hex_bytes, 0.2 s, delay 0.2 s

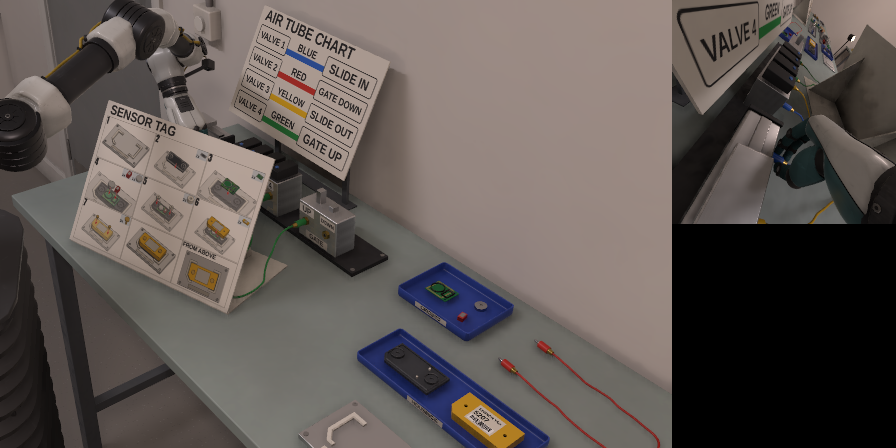R -294 935 1737, 1 100 1, 55 0 -83, 7, tips 14 34 124, 24 57 126, 5 56 125, -10 43 56, -22 42 51. Base. Camera 1858, 2 54 84, 100 -4 0

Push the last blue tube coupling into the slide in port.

84B7F17FC8077ED849FFF800800800800800800800800800800800800800800800800800800
